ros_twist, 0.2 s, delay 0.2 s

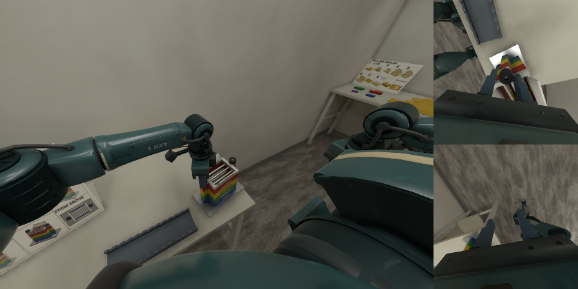R 129 -460 225, 0 0 -100, -99 17 0, 50. L 387 -170 164, 0 0 -100, 86 -51 0, 37. Base. Head -32 40. Camera 101 -45 578, 65 -41 -64, -53 -85 0

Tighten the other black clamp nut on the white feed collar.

right_twist: {linear: {x: 0.000, y: 0.000, z: 0.000}, angular: {x: 0.00, y: 0.00, z: 0.00}}
right_gripper: {position: 0.050}
left_twist: {linear: {x: 0.000, y: 0.000, z: 0.000}, angular: {x: 0.00, y: 0.00, z: 0.03}}
left_gripper: {position: 0.024}
cmd_vel: {linear: {x: 0.000, y: 0.000}, angular: {z: 0.00}}
head: {pan: 0.00, tilt: 0.00}
